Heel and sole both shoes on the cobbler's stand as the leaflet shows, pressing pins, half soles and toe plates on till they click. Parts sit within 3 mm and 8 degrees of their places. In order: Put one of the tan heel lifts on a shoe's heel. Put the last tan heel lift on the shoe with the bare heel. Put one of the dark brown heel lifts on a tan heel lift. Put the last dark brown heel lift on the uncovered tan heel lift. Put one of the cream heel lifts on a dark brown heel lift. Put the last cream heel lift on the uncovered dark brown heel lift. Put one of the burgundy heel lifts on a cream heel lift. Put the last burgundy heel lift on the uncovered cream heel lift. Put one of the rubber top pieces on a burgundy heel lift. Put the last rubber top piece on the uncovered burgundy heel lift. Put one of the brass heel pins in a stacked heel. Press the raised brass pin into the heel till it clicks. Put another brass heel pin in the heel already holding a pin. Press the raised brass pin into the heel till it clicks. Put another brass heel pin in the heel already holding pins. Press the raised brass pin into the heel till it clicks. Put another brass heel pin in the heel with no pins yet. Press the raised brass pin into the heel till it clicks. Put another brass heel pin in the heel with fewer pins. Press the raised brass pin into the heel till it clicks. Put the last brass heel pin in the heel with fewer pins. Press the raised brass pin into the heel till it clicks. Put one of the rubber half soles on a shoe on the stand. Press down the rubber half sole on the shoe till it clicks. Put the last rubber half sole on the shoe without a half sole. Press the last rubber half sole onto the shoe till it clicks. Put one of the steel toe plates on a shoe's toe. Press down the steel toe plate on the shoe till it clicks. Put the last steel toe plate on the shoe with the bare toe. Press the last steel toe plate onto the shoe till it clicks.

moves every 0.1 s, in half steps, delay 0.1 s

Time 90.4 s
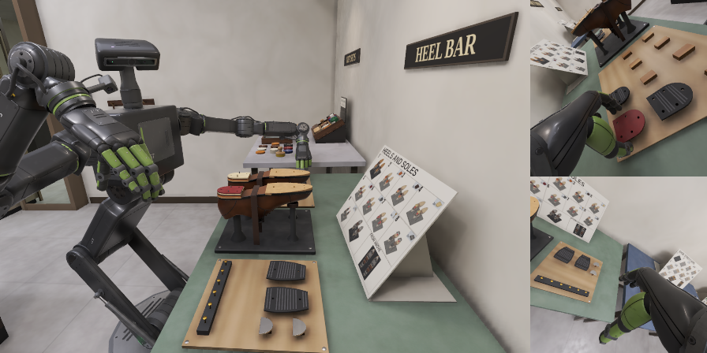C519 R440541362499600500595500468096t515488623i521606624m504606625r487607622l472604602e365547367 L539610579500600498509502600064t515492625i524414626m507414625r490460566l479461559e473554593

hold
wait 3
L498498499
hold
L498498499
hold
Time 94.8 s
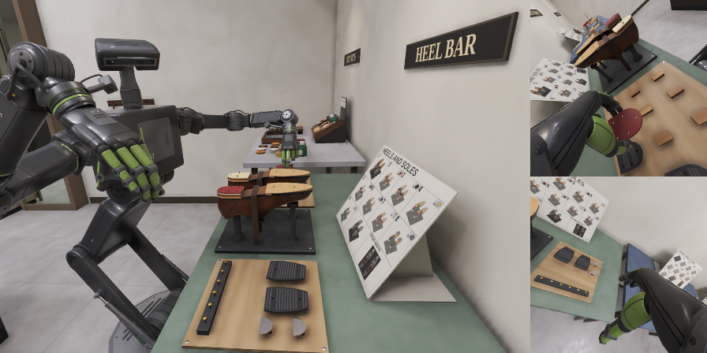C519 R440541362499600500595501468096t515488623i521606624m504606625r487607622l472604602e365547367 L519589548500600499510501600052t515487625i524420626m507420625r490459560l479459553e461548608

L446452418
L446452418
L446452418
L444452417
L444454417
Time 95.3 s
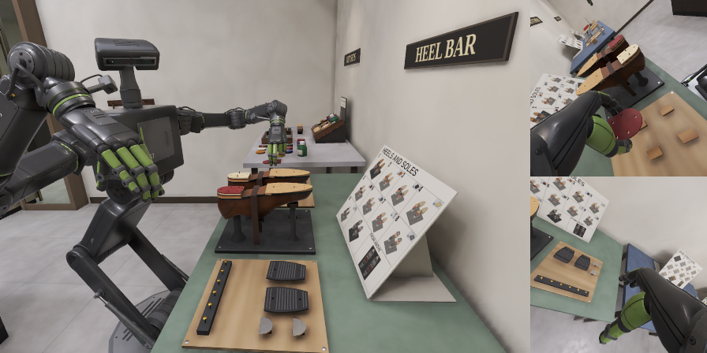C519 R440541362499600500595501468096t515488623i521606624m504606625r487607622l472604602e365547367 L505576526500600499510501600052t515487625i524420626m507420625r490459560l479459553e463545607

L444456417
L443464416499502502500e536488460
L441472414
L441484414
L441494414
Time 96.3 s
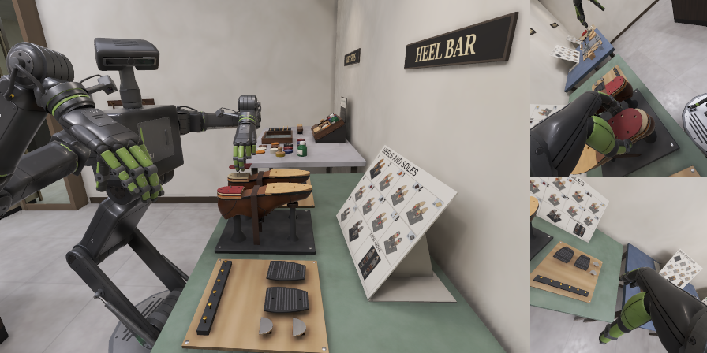C519 R440541361499600500595501468096t515488623i521606624m504606625r487607622l472604602e365547367 L477568483499600498511502599052t515487625i524420626m507420625r490459560l479459553e481543580

L495516496e501502496
L497510503
L499506504
hold
hold
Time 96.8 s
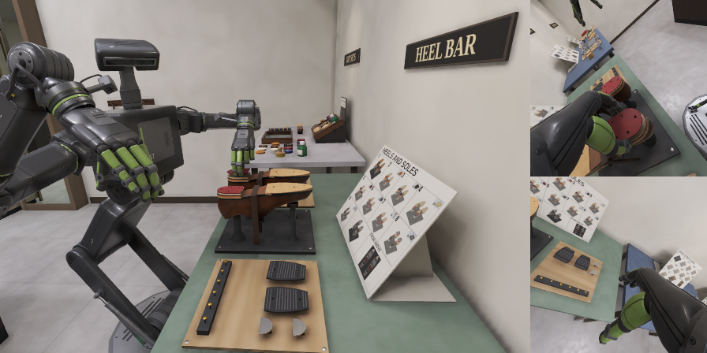C519 R440541362499600500595500468096t515488623i521606624m504606625r487607622l472604602e365547367 L476571481499600498511502599052t515487625i524420626m507420625r490459560l479459553e482544579

hold
hold
hold
L499498504
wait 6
L499500504500500503500
L499504504502500504500
L500506503502498504500
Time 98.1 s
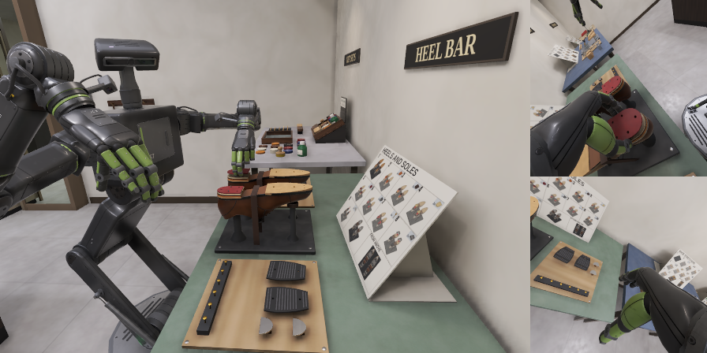C519 R440541361499600500595501468096t515488623i521606624m504606625r487607622l472604602e365547367 L476572482498600498511502599052t515487625i524420626m507420625r490459560l479459553e482545579

L499508502
L499508502
L500506503
L500502503
hold
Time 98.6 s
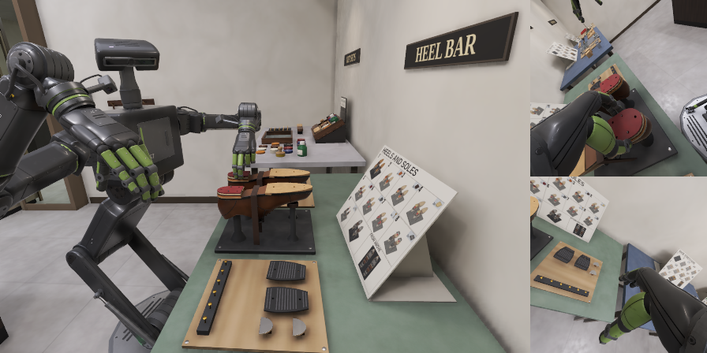C519 R440541362499600500595501468096t515488623i521606624m504606625r487607622l472604602e365547367 L476574482497600499510501600052t515487625i524420626m507420625r490459560l479459553e482546579

L497500503
hold
Lt500495499m500502500r500499499
Lt500498500i500501500m500501500r500500499
Lt500501500i500499500m500499500r500501500
Lt500504500i500496500m500496500r500500501
Lt500505500i500495500m500495500
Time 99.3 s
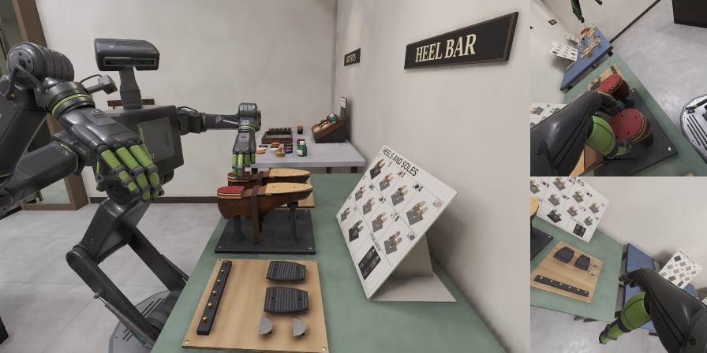C519 R440541361499600500595501468096t515488623i521606624m504606625r487607622l472604602e365547367 L476574482497600499510501600054t515488625i524419626m507419625r490459559l478459553e482546580

L500498503
Lt500502500r500500502l500501502
Li500499500m500499500l500502503
Lr500500502l500501502
Lr500500502l500500502
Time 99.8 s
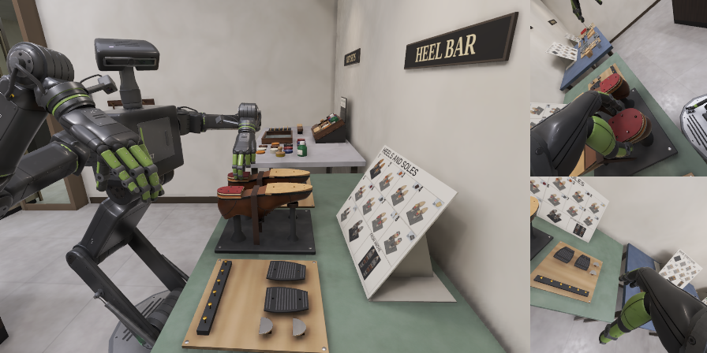C519 R440541362499600500595501468096t515488623i521606624m504606625r487607622l472604602e365547367 L476574482497600499510501600063t515492625i524414626m507415625r490459562l479461556e482546580

L497494503r500500502l500500502
L497480503r500500502
L502466504r500500502l500500502
L511468515
L523478532r500501501
L539486556r500501501l501500501
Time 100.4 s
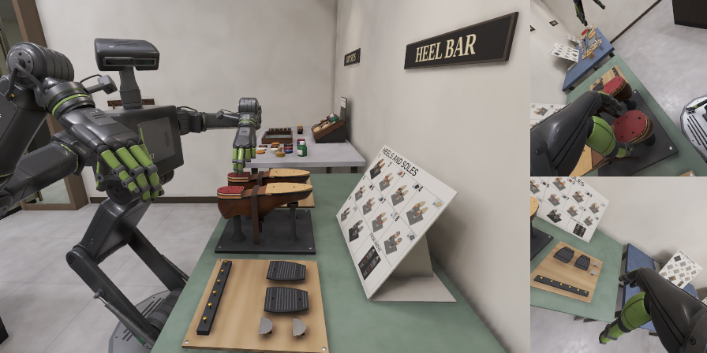C519 R440541361499600500595501468096t515488623i521606624m504606625r487607622l472604602e365547367 L478569484497600499510501600063t515493625i524414626m507414625r490459565l478460559e481543582

L554492573498500499500
L561498582
L565502585e469498550
L563510584501500498500e469498547
L561522580e470500543
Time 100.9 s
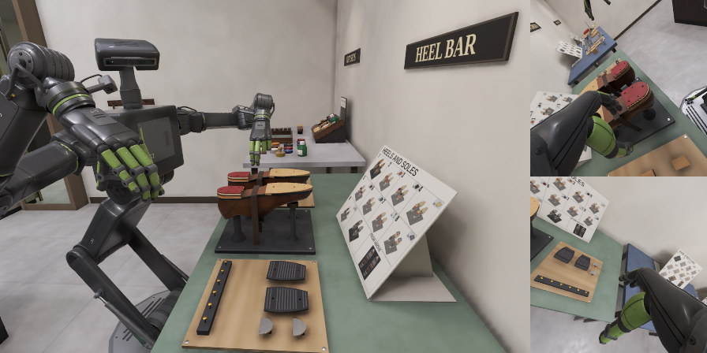C519 R440541362500600500595500468096t515488623i521606624m504606625r487607622l472604602e365547367 L494568504497600498510502600063t515493625i524414626m507414625r490460566l479460559e472544596

L560534578e474512531
Re506502499 L558540577e475514526
L558546574500500497500e477512525
L556550573e482512519
L556550573e488510511
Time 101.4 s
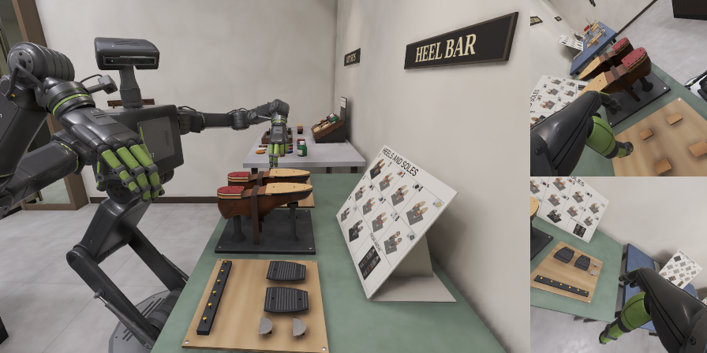C519 R440541362500600500595500468096t515488623i521606624m504606625r487607622l472604602e365547367 L508577522498600498510502600063t515493625i524414626m507414625r490460566l479460559e467546602

L555550575
L555550575
L555550575
L556548573500500497500
L555548572
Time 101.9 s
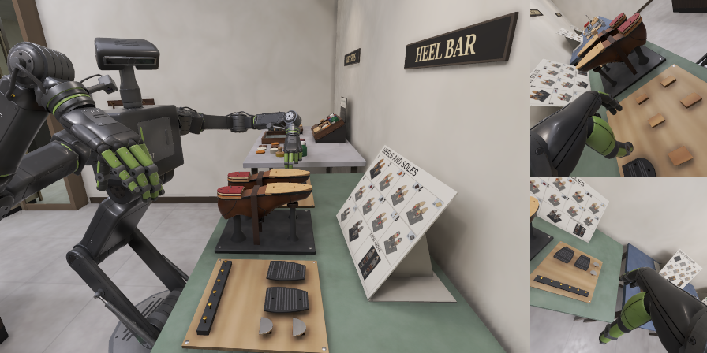C519 R440541362500600500595500468096t515488623i521606624m504606625r487607622l472604602e366547367 L524592543499600498510502599063t515493625i524414626m507414625r490460566l479460559e466550603

L548548564
L540546552
L526540532
L510536513
L502528504
